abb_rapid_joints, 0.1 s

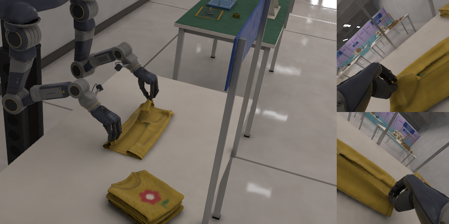R joints 0 -6 -9 116 -8 -61 9, 456 -157 51, 21 0 -98, 98 1 21, 0, tips 15 44 122, 20 56 125, 4 53 124, -13 51 121, -28 52 109. L joints 0 3 -13 119 -10 -73 13, 470 140 98, 21 0 -98, -98 0 -21, 0, tips 16 -44 122, 23 -55 126, 3 -53 124, -13 -48 122, -28 -50 109. Torso joints 585. Base. Camera 1145 -1489 1051, -29 82 -50, 91 39 11
T_ROB_R: MoveAbsJ [0.0,-6.0,-8.8,116.0,-7.8,-61.4,8.5], vmax, fine, tool0;
T_ROB_R: g_MoveTo 0.0;
T_ROB_R: Set_thumb [15.2,43.7,121.9];
T_ROB_R: Set_index [20.4,55.5,124.8];
T_ROB_R: Set_middle [4.4,53.5,124.0];
T_ROB_R: Set_ring [-12.6,50.6,121.3];
T_ROB_R: Set_little [-27.7,52.5,109.4];
T_ROB_L: MoveAbsJ [-0.3,2.7,-13.2,118.6,-10.3,-73.1,12.6], vmax, fine, tool0;
T_ROB_L: g_MoveTo 0.0;
T_ROB_L: Set_thumb [15.5,-43.9,122.5];
T_ROB_L: Set_index [23.2,-55.2,126.1];
T_ROB_L: Set_middle [3.4,-52.6,124.4];
T_ROB_L: Set_ring [-12.8,-48.1,122.0];
T_ROB_L: Set_little [-27.7,-49.8,109.2];
Set_torso [584.5];
Set_base [0.0,0.0,0.0];

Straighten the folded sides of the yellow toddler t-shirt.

T_ROB_R: MoveAbsJ [1.8,-6.5,-10.4,115.4,-7.9,-60.4,8.4], vmax, fine, tool0;
T_ROB_R: Set_thumb [18.4,63.2,112.3];
T_ROB_R: Set_index [19.8,41.7,118.8];
T_ROB_R: Set_middle [4.7,48.6,121.7];
T_ROB_R: Set_ring [-12.6,51.2,121.3];
T_ROB_R: Set_little [-27.6,52.5,109.4];
T_ROB_L: MoveAbsJ [0.2,2.1,-13.6,118.1,-10.4,-72.0,12.7], vmax, fine, tool0;
T_ROB_L: Set_thumb [18.3,-65.7,111.8];
T_ROB_L: Set_index [19.8,-37.8,118.5];
T_ROB_L: Set_middle [4.1,-46.7,121.3];
T_ROB_L: Set_ring [-12.8,-48.0,122.0];
T_ROB_L: Set_little [-27.6,-49.8,109.2];
Set_torso [599.5];
Set_base [-0.1,0.1,0.0];
